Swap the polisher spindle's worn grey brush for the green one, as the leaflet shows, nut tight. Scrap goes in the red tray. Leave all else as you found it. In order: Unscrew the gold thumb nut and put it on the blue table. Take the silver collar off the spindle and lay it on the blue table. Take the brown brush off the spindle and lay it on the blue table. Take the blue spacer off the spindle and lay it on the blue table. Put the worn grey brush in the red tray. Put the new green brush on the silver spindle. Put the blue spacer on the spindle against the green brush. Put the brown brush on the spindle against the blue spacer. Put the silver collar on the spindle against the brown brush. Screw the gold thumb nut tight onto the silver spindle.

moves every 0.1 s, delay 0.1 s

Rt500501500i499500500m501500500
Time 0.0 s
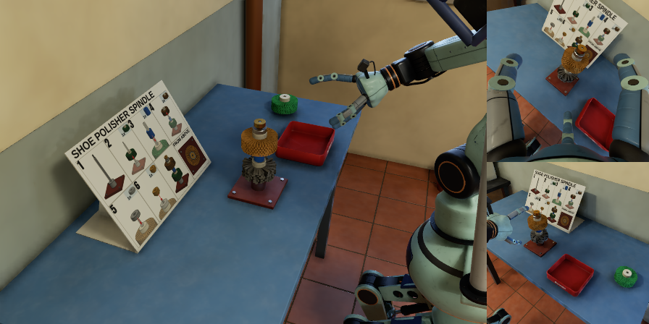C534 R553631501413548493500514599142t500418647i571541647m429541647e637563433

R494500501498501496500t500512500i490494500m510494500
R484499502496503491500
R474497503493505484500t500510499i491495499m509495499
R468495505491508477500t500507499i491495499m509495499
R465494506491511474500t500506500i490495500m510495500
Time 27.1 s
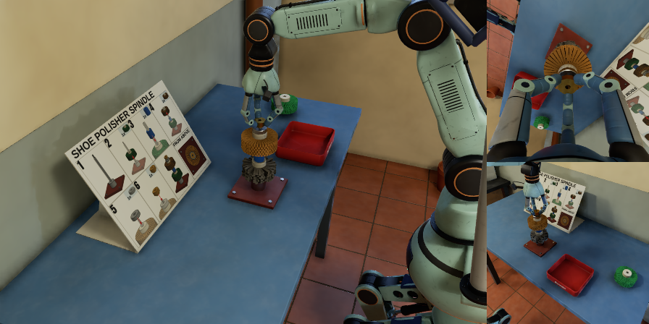C534 R510642506500600500401500517024t500481646i517509646m482511646e592569481

R499500502500446500500
R499500501501445501500i475489484m524484484
R499499501501446501500
R498499501500445500500
R498499501500446500500
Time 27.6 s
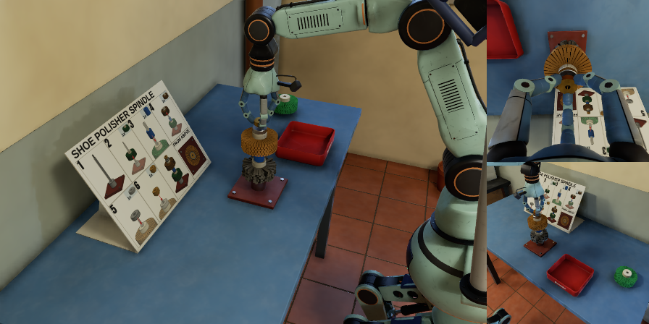C534 R510642506500600500434500425024t500481646i516509646m481510646e592569481

R498499501500445500500
R498499500500446500500
R498499500500445500500
R498499500500446501500
R498499500500446501500
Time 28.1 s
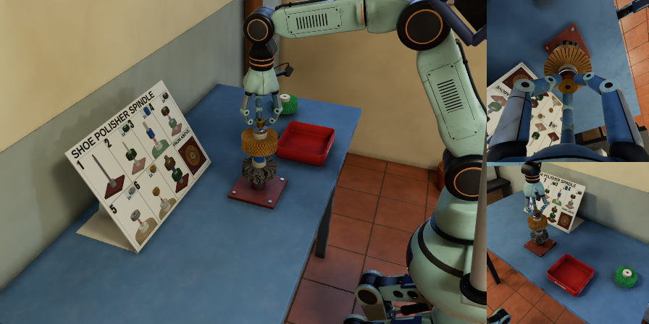C534 R510642507501600500530500405024t500481646i516510646m482510646e592569481

R498499499500445500500
R498499499500457500500
R499499499500478501500
hold
R499499499500500500500
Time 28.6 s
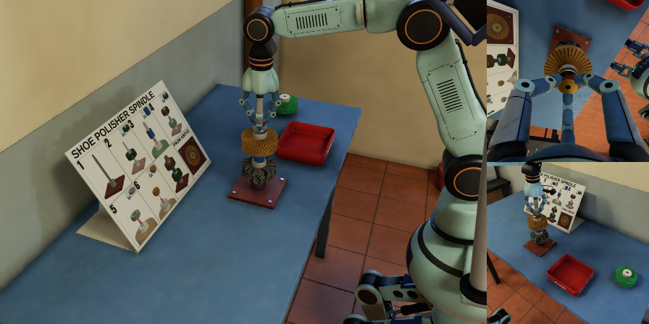C534 R510642507500600500585500447024t500481646i516510646m481510646e592569481

hold
hold
R499499499500501500500t500510495i487494493m514492493
R500499499500506500500t500501500i499500500m501500500
R500500499500524500500t500498500i502501500m498501500
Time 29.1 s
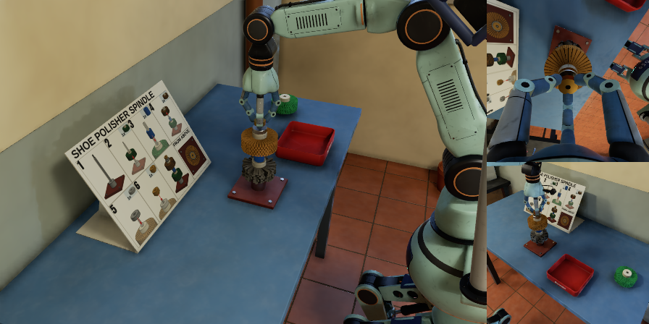C534 R510642507500600500583500444025t500480646i518510646m481511646e592569481

R500500499500543500500t500496500i503502500m496501500
R500500499500553500500t500492500i505504500m493502500
R500500500500554500500i505505500m494503500
R500500501500554500500i504503500m497502500
R500500501500554500500m500501500
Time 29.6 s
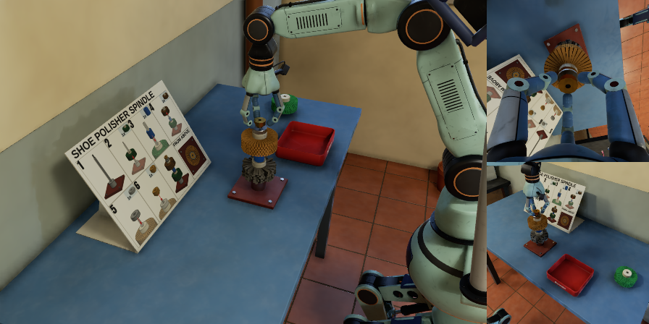C534 R510642507500600500504500400041t500472647i524514646m474514646e592569481

R500500500500553500500
R500500500500553500500
R500500500500554500500
R500500500500554500500
R499500499500554500500
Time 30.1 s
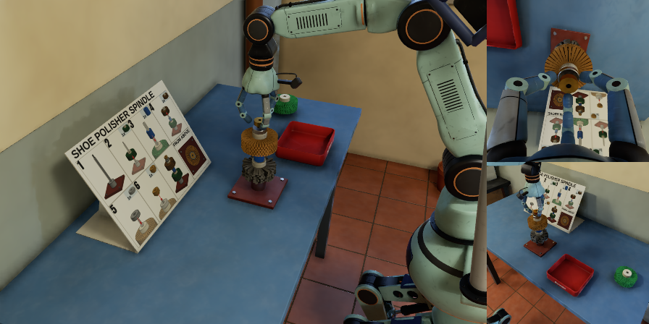C534 R510642507500600500418500443042t500471647i525515646m475515646e592569481

R499500499500554500500
R500500500500553501500
R500500501500553501500
R500500501499554500500
R500500500499554500500
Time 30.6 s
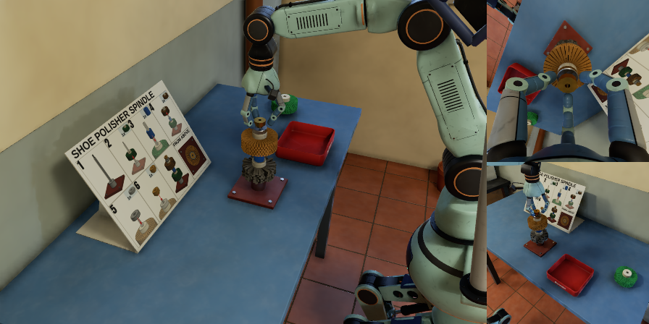C534 R510642507500600500409500541042t500471647i525515646m475515646e592569481

R500500500500554500500
R501499499500553500500
R500500500500553500500
R500500500500554500500
R500500500500554500500
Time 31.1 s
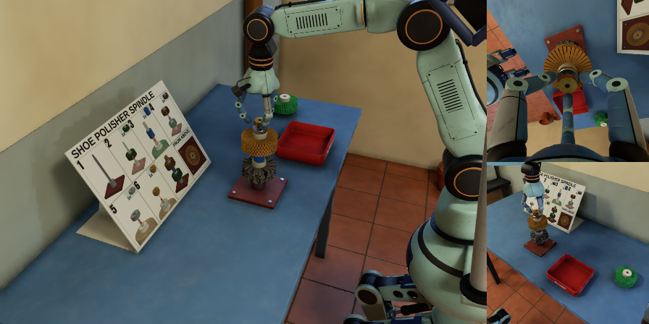C534 R510642507500600500487500599042t500471647i525515646m475515646e592569481

R500500500500554501500
R500500500500555501500
R500500500500553500500
R500500500500554500500
R500500500500555500500
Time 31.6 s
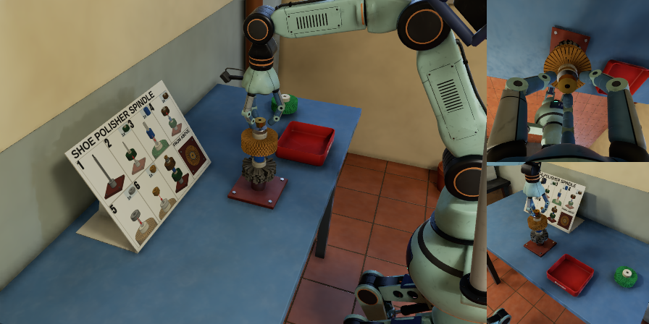C534 R510642507500600500578500563042t500471647i525515646m475515646e592569481

R500500500500553500500
R500501500500549500500t500505500i497498500m504498500
R500500500500533500500
R500500500500512500500t500505500i497498500m504498500
R500500500500503500500t500505500i497498500m504498500
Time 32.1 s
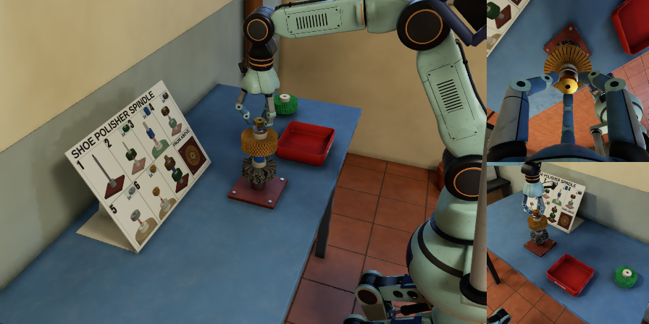C534 R510642507500600501600500499034t500476647i522513646m479513646e592569481

R500500500500502500500t500505500i497498500m504498500
Rt500505500i497498500m504497500
R500500500500501500500t500500499i497498501m499500500
R500500500500501500500i496498501
R500499500500498500500t500509496i491495496m510493495
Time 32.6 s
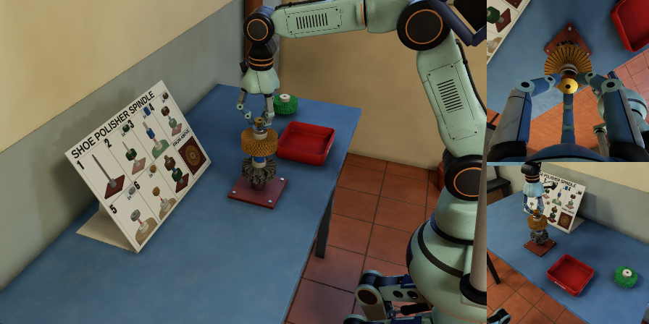C534 R510642507500600501600500496029t500478646i519511647m480512647e592569481

R500499500500479500500t500517494i484491491m519489491
R500500500500458500500m517490492
R500499499500449500500t500516493i484490490m520489490
R501500500500446500500t500517491i481488488m522487487
R501500500500446500500t500519490i479487486m524485485
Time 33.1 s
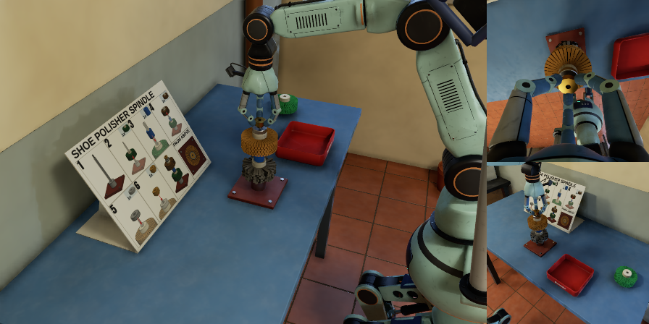C534 R510642507499600500577500564024t500481646i517510646m482511646e592569481

R501500500500447500500t500521489i477486484m526484483
R501500500500447500500
R501500501501446500500
R501500501501446500500
R501500501500446500500
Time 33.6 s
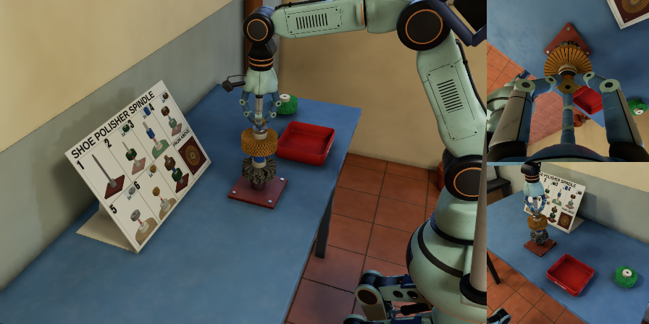C534 R510642506499600500488500599024t500481646i517509646m482511646e592569481

R501499502500446500500
R500499502501446500500
R500499502501447500500
R500499502500446500500
R500499502500446500500
